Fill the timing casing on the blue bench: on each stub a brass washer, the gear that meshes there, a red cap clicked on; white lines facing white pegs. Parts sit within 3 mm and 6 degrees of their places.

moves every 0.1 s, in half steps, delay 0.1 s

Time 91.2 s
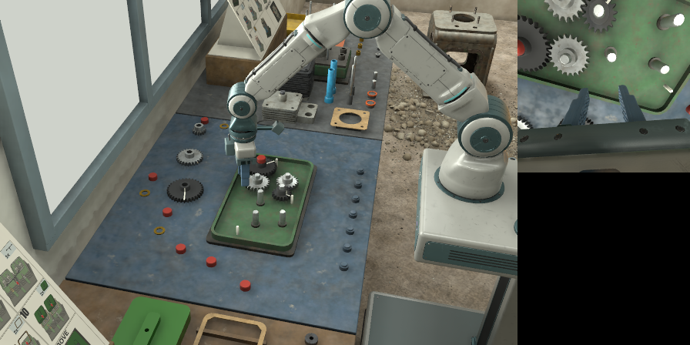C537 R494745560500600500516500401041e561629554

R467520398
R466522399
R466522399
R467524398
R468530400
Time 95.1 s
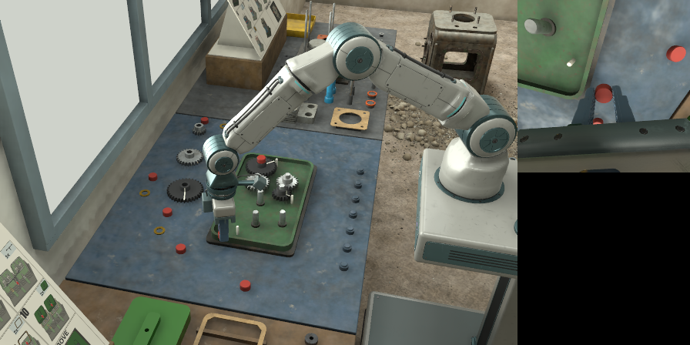C537 R488751524499600500517500401024e556634538

R566474588
R566480588
R567486590
R567490590
R567494590
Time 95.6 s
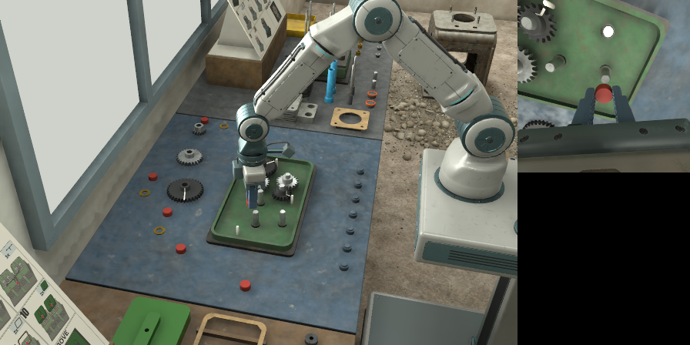C537 R505745546499600500517500401024e567621550

R565500589
R559508581
R549516568
R533520546
R520522528
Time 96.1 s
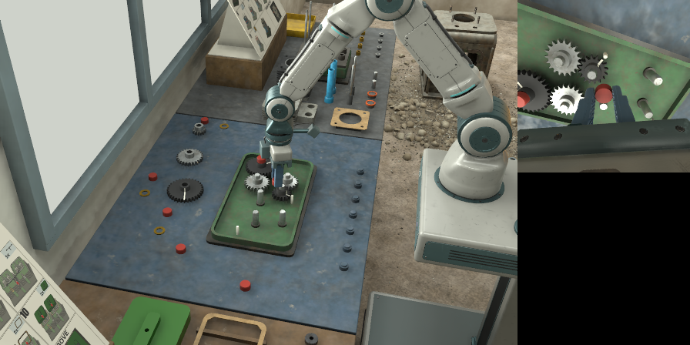C537 R520747566499600500517500401024e573618560

R509516511
hold
hold
hold
hold
R500500500
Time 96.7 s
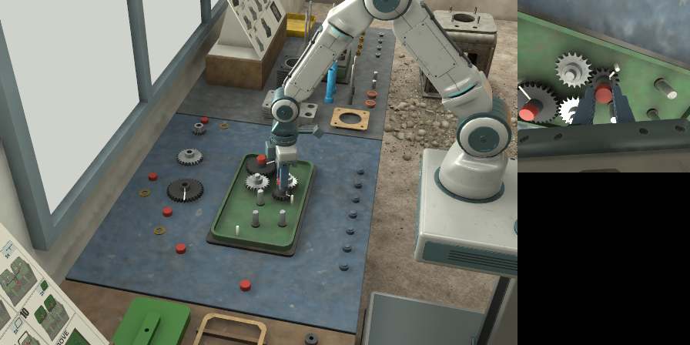C537 R522749568499600500517500401024e573618561

R500504500
R500508500
R500512500
R500512500
R500512500
R500512500
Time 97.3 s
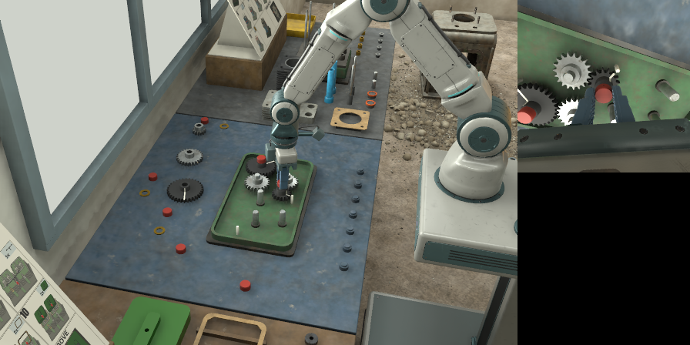C537 R522752568499600500517500401024e571620561

R500512500
R500512500
R500514500
R500516500
R500512500
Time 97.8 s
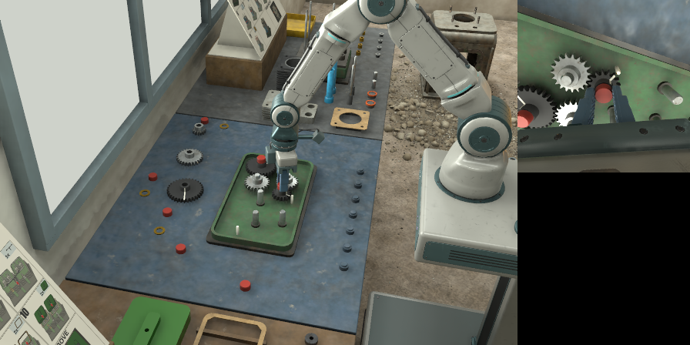C537 R522753568499600500517500401024e570621561

R498502501
hold
hold
hold
hold
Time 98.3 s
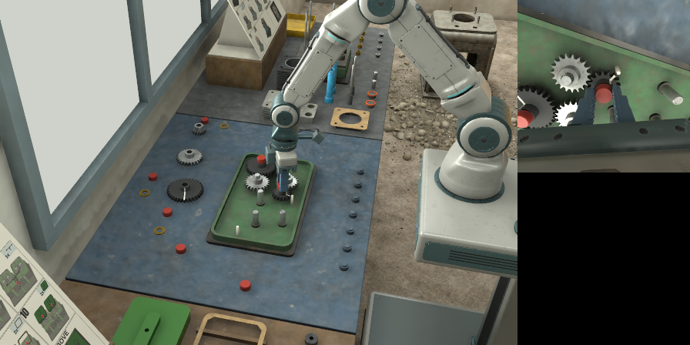C537 R522753568499600500517500401024e570621561

hold
R500502500500500500517
hold
hold
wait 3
R499484498
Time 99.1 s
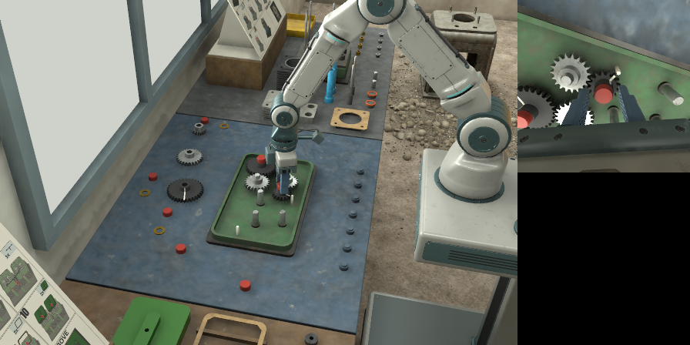C537 R522754568499600500517500401041e570621561

R498470489
R490466464
R481476434
R473488411
R472494402
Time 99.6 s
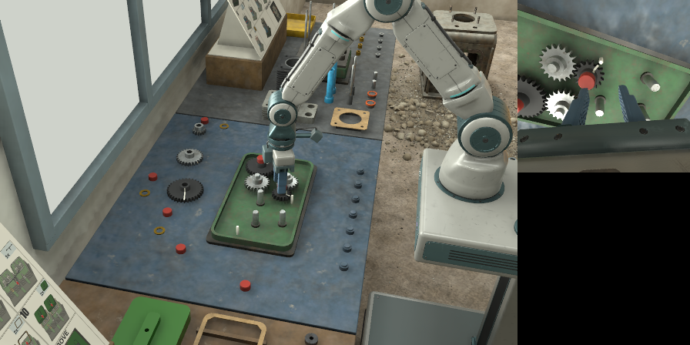C537 R518747557499600500517500401041e571618554

R473500399
R471504400
R471510400
R471512400
R471514400
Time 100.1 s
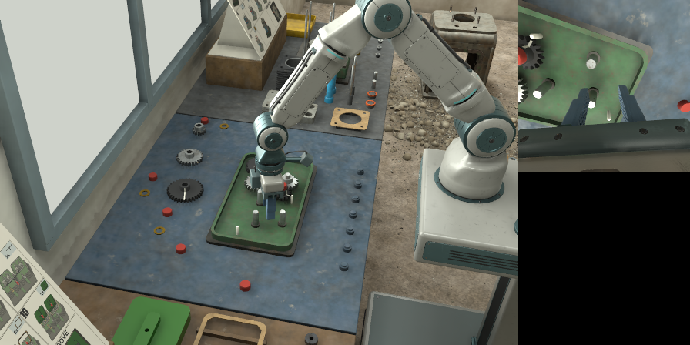C537 R510749531500600500517500401041e566622540

R471514400
R471516403
R471518403
R472524402
R473528404
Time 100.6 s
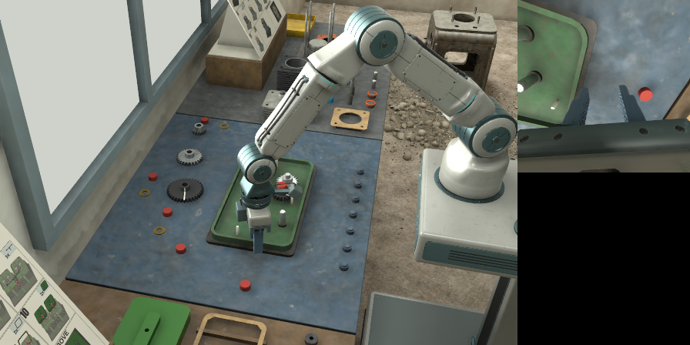C537 R503753507500600500517500401041e561631526

R476530416
R481530434
R488528458
R492524476
R496514490
